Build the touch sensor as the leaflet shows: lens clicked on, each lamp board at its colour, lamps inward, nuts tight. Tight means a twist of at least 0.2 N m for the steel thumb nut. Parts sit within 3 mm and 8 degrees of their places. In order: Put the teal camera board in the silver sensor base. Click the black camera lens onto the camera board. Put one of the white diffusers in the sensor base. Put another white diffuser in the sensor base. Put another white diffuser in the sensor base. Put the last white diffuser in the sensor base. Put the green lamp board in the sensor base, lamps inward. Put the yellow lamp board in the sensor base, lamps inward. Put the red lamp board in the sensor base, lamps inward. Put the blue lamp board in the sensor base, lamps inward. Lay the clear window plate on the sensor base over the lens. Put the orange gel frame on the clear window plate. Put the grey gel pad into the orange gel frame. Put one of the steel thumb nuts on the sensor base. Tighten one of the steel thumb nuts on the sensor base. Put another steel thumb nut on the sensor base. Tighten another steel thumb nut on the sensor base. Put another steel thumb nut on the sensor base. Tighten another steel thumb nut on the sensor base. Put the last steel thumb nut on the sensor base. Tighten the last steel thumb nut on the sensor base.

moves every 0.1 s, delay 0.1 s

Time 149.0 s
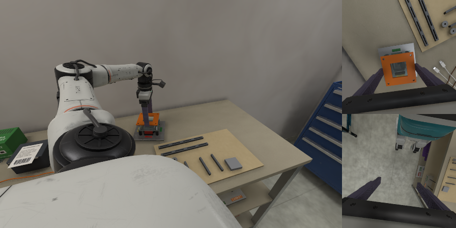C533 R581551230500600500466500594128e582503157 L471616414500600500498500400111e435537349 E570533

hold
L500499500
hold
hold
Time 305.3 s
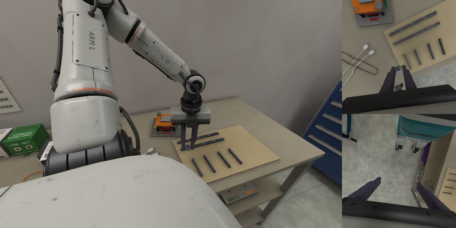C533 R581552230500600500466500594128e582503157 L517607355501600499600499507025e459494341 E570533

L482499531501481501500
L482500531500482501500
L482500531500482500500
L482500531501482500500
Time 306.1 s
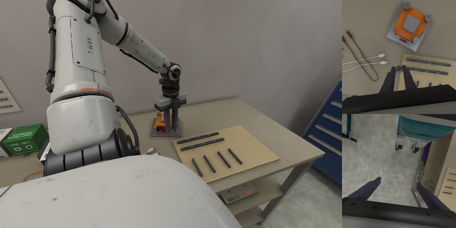C533 R581551230500600500466500594128e582503157 L501607383501600499580500560025e455497342 E570533

L481499532501482500500
L481499531500482500500
L481501531500482501500
L482502531501482501500
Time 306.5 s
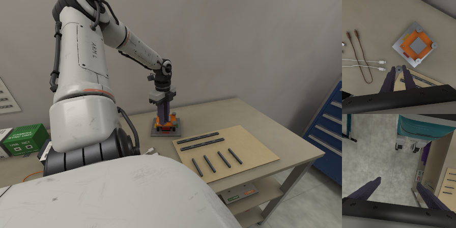C533 R581551230500600500466500594128e582503157 L492607396501600499560500580025e454500345 E570533

L483504531501482500500
L485511525501483500500
L488518518501484500500
L494517509500489500500
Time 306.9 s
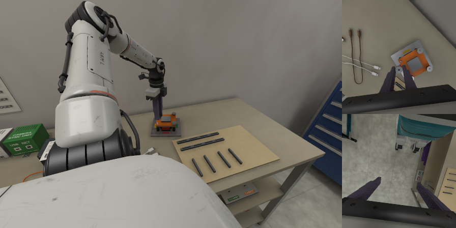C533 R581551230500600500466500594128e582503157 L485610409501600500535500594025e456507350 E570533

L498512503500494501500
L500506500
L501501499501500500500
hold
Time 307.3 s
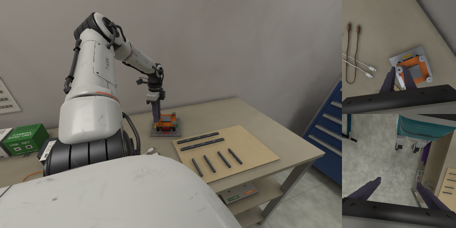C533 R581551230500600500466500594128e582503157 L483616412500600500524500597025e457511352 E570533

L500499500
hold
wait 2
L499500501
L498501502
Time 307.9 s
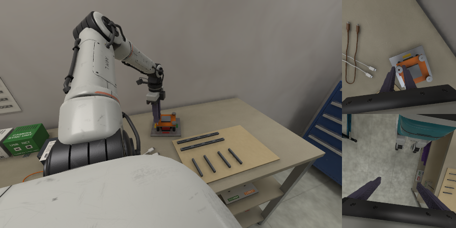C533 R581551230500600500466500594128e582503157 L483615412500600500524500597025e457510352 E570533

L499502501
L501503500
L502503500
L501501502
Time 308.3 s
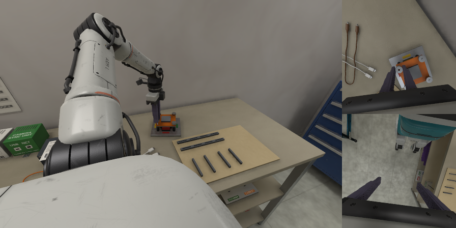C533 R581551230500600500466500594128e582503157 L483616412500600500524500597025e457511352 E570533

L499500502
L498500500
L499500498
L500500497
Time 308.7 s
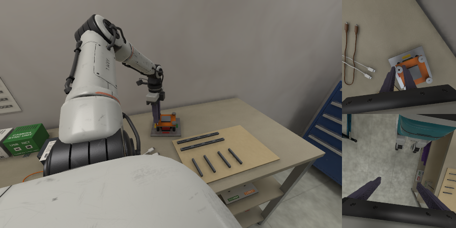C533 R581551230500600500466500594128e582503157 L483617412500600500524500597025e457512352 E570533

L501501498
L501501500
L501502501
L500503501
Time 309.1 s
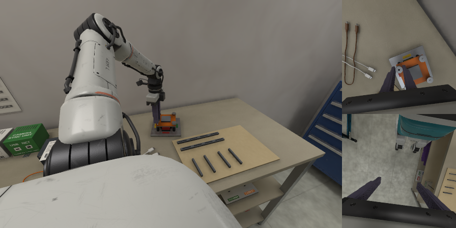C533 R581551230500600500466500594128e582503157 L483617412500600501524499597025e457511352 E570533

hold
hold
hold
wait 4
L500502500
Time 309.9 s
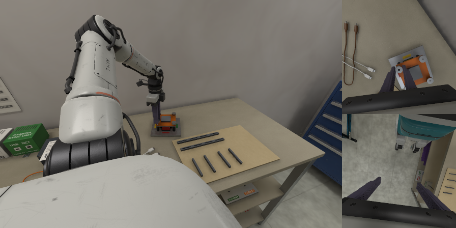C533 R581551230500600500466500594128e582503157 L483618412500600500524500597025e457512353 E570533

L499504500
L499505500
L499504501500504500500
L500502501500521500500
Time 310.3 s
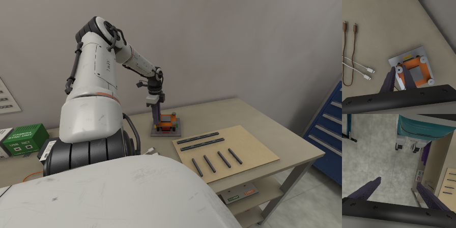C533 R581551230500600500466500594128e582503157 L483619412500600500525500597025e457513353 E570533

L500501501500540500500
L500500501500549500500
L500500501500550500500
L500500501500550500500
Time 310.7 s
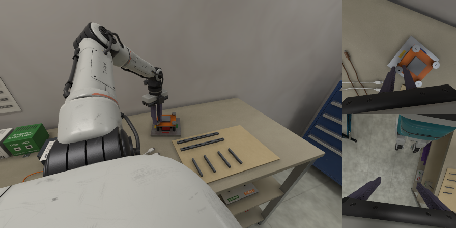C533 R581551230500600500466500594128e582503157 L483620412500600500576500565025e454516353 E570533

L501500502500550500500
L501500502500549500500
L501500502500549500500
L501500502501550499500
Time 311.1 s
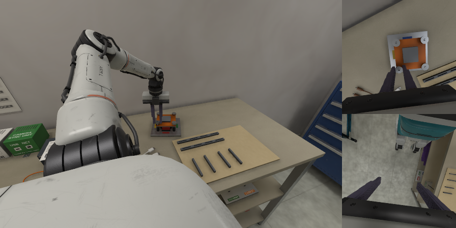C533 R581551230500600500466500594128e582503157 L483620412500600499600500494025e451519354 E570533

L501500501501550499500
L501500501500550500500
L501500501500550500500
L501500501500550499500
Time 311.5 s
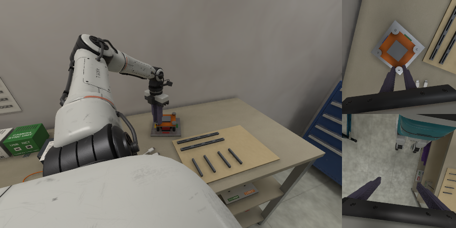C533 R581551230500600500466500594128e582503157 L483620412499600499568500426025e449522354 E570533

L501500501500550499500
L501500500500550499500
L501500500500550499500
L501500500500550500500
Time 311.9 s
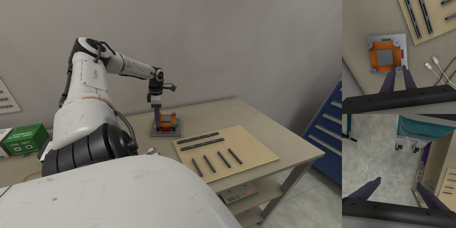C533 R581551230500600500466500594128e582503157 L483620412500600500497500400025e447523353 E570533

L500500500500550500500
L500499500500550499500
L500499500500550500500
L500499499500550500500
